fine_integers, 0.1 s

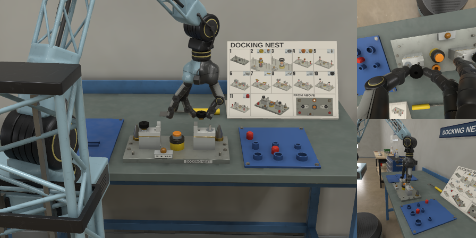R 543 -323 137, -1 0 -100, 10 99 0, 27, tips 0 -27 175, 30 95 176, 0 23 177, -30 95 176. Base. Camera -911 -462 750, 91 13 -40, 14 -99 -1
54280,-32271,13731,-1570,-31309,35,2739,0,-2721,17539,3034,9491,17640,0,2347,17729,-3034,9514,17642,0,0,0

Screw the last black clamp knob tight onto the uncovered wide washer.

54907,-34592,12652,934,-31396,118,1243,0,-1438,17139,3034,9456,17656,0,372,17034,-3034,9480,17657,-21,-4,-1
